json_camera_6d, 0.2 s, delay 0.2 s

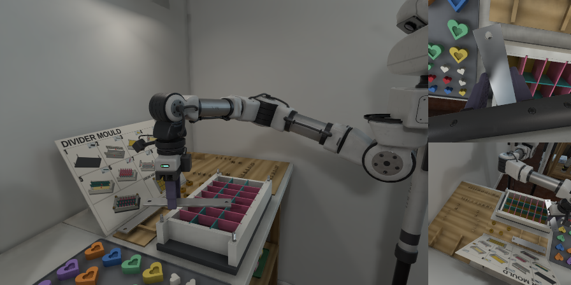R -97 139 571, 2 97 24, 6 -24 97, 35. Base. Camera 397, -3 -97 -24
{"arm": {"position": [-0.097, 0.139, 0.571], "rotation": [-0.998, 0.006, 0.067, 0.064, -0.238, 0.969], "gripper": 0.035}, "base": [0.000, 0.000, 0.000]}

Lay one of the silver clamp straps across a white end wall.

{"arm": {"position": [-0.084, 0.143, 0.555], "rotation": [-0.963, -0.045, 0.266, 0.269, -0.235, 0.934], "gripper": 0.000}, "base": [0.000, 0.000, 0.000]}
